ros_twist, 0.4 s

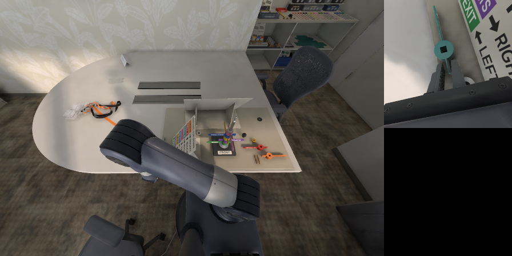R 310 346 32, 64 0 -77, 1 -100 0, 16. Base. Head 0 56. Camera 11 155 818, 56 0 -83, 0 -100 0

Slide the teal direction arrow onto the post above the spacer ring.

twist: {linear: {x: 0.003, y: 0.000, z: -0.005}, angular: {x: 0.00, y: 0.00, z: 0.00}}
gripper: {position: 0.016}
cmd_vel: {linear: {x: 0.000, y: 0.000}, angular: {z: 0.000}}
head: {pan: 0.00, tilt: 0.00}
